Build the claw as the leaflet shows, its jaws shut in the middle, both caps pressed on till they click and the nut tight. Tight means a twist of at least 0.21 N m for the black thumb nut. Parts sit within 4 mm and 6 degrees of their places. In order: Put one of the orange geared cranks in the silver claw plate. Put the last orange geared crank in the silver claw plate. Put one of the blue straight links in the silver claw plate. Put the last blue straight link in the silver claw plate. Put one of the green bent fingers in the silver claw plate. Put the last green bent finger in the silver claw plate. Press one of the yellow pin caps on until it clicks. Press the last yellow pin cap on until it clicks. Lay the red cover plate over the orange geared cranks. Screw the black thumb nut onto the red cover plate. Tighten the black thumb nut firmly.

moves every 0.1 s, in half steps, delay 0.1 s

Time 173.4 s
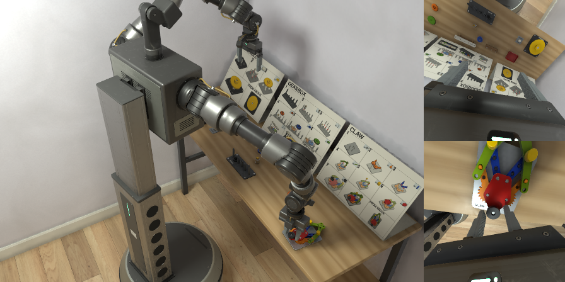C540 R580857525500600499584500445040e567732499 L545753684500600500434500576110e481661689

R498500499502376501500e506494506
R500500500500380500500
R499500502500402500500
R499498502500426500460
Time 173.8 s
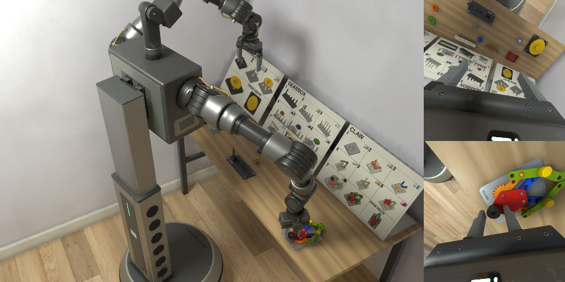C540 R580858525500600500596500526040e568732500 L545753684500600500434500576110e481660689

R498498499500460500500
hold
R500500500500498500500
hold
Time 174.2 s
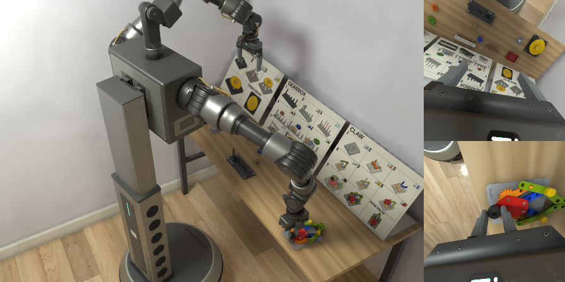C540 R580857525500600500587500550029e568732500 L545753684500600500434500576110e481660689

R500502500500508500500
R500506500500518500500
R500508500500540500500
R500512500500566500500
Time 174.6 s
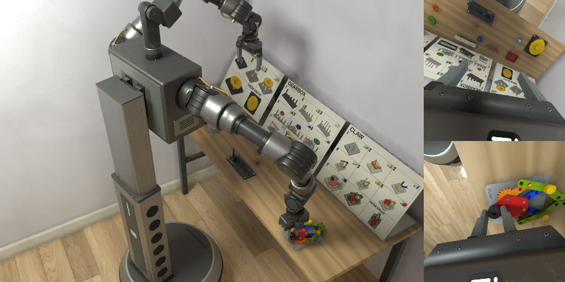C540 R580857525500600500589500545029e568732500 L545753684500600500434500576110e481660689

R500512500500592500500
R500512500500610500500
R501512498500618500500
R501512498500622500500
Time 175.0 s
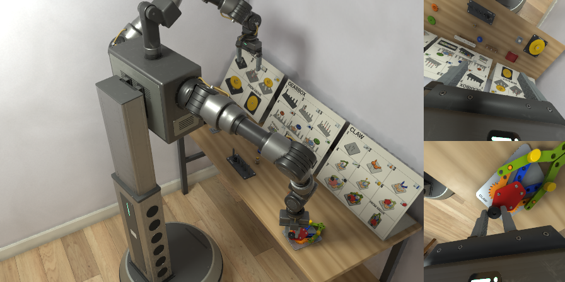C540 R580857525500600500598500478029e568732499 L544753684500600500434500576110e481660689

R501512498500622500500
R501512498500622500500
R501512498500624500500
R501512498500624500500
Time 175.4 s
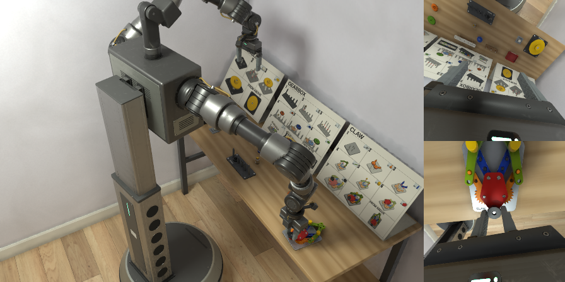C540 R580858525500600500557500418029e567732499 L544753684500600500434500576110e481660689

R501512498500620500500e505506508
R501512498500622500500
R501512498500622500500
R501512498500624500500
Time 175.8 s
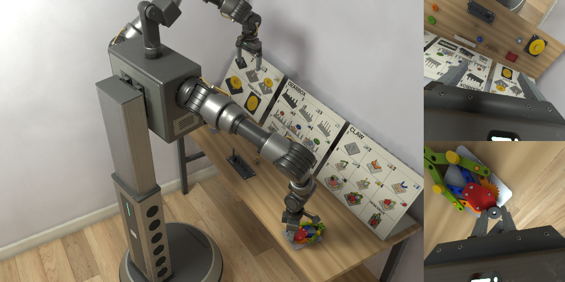C540 R580858525500600500466500406029e567732499 L544753684500600500434500576110e481660689

R502512497500622500500
R502512497500622500500
R502514497500622500500
R502514497500624500500
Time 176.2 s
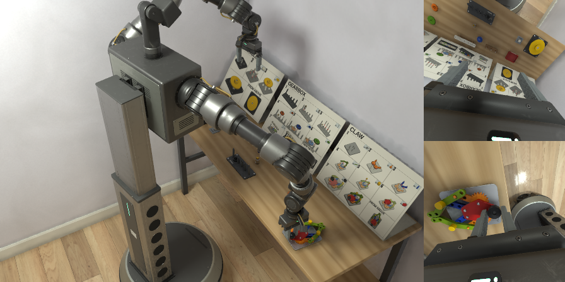C540 R580858525500600500407500464029e567733498 L544753684500600500434500576110e481660689

R500512496500622500500
R500512496500622500500
R500514496500620500500
R499514497500622500500e506506506
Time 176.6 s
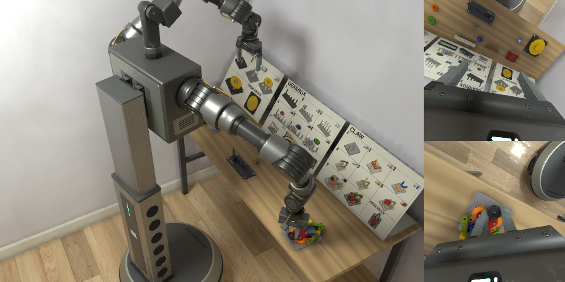C540 R580858525500600500411500546029e566733498 L544753684500600500434500576110e481660689

R499514497500622500500
R499514497500620500500
R499512497500600500500
R499512497499576502500
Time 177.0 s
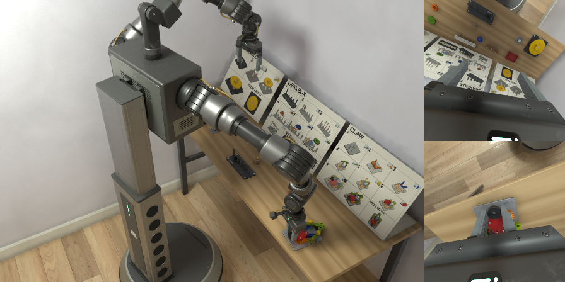C540 R580858525501600500472500596029e567733498 L544753684500600500434500576110e481660689

R499510497499544502500
R499510497500520500500
hold
hold
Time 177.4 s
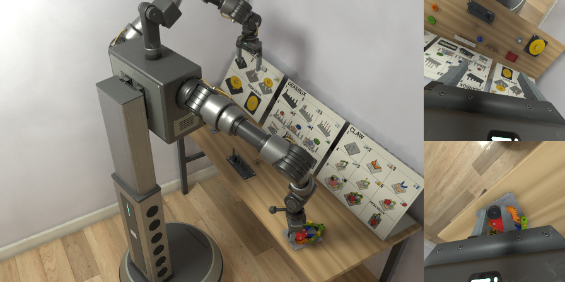C540 R580858525500600500497500600028e567734498 L544753684500600500434500576110e481660689

hold
R501510498500510500500
R501510498500520500500
R501510498500536500500
R499510497500548500500
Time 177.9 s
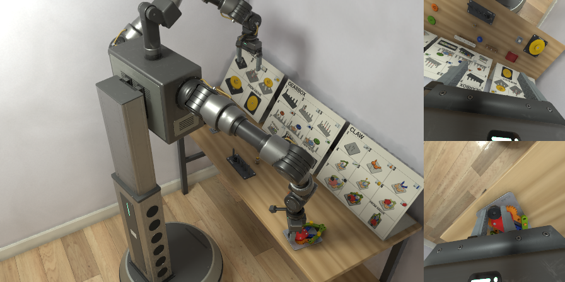C540 R580858525501600500501500600028e567734498 L544753684500600500434500576110e481660689

R501510498500554500500
R500510500500550500500
R500510500500534500500
hold
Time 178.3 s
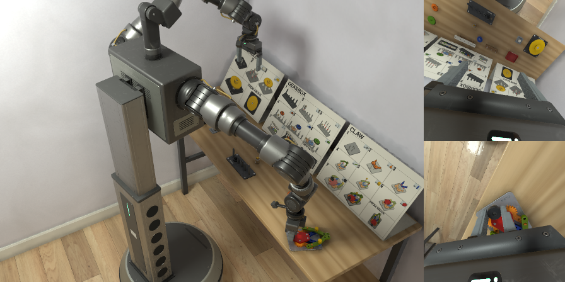C540 R580858525500600500535500594028e566734498 L544753684500600500434500576110e481660689

hold
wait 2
R500504500502504501522
R500500500
R500498500
